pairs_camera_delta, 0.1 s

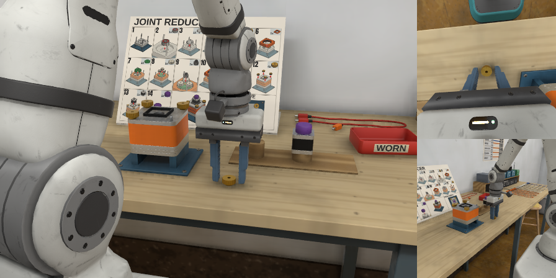R 37 64 720, 1 94 34, -97 -7 21, 36. Base. Camera 334, -1 -94 -35

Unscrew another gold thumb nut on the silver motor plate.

position x=-1 y=-25 z=-10 rotation rx=+0.0 ry=+0.9 rz=+0.4 | base forward=+0 left=+0 turn_left=+0.0
